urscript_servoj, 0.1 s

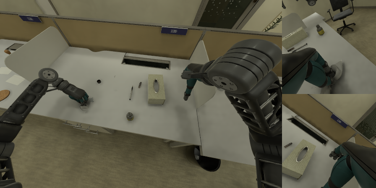R joints 71 33 -43 119 52 -115 58, 495 -129 1001, 0 0 -100, 100 0 0, 96, tips 15 -12 123, 21 106 124, 4 106 125, -13 107 122. L joints 22 67 -16 89 106 -98 -77, 428 431 767, -14 -1 -99, 0 100 0, 0, tips 15 -38 126, 22 -51 126, 4 -48 126, -12 -47 122. Torso joints 170. Base. Head 10 58. Camera 227 12 1320, 52 9 -85, 18 -98 0
servoj([1.2417, 0.5775, -0.7536, 2.0811, 0.9087, -2.0110, 1.0117]) # right
rq_move(0) # right
set_thumb([0.015, -0.012, 0.123]) # right
set_index([0.021, 0.106, 0.124]) # right
set_middle([0.004, 0.106, 0.125]) # right
set_ring([-0.013, 0.107, 0.122]) # right
servoj([0.3769, 1.1624, -0.2765, 1.5588, 1.8566, -1.7110, -1.3363]) # left
rq_move(255) # left
set_thumb([0.015, -0.038, 0.126]) # left
set_index([0.022, -0.051, 0.126]) # left
set_middle([0.004, -0.048, 0.126]) # left
set_ring([-0.012, -0.047, 0.122]) # left
set_torso([0.170])
set_base([0.000, 0.000, 0.0000])
set_head([0.1762, 1.0190])

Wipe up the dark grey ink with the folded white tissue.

servoj([0.3778, 1.1604, -0.2774, 1.5620, 1.8559, -1.7099, -1.3321]) # left
set_thumb([0.015, -0.049, 0.123]) # left
set_index([0.021, -0.043, 0.124]) # left
set_middle([0.004, -0.046, 0.124]) # left
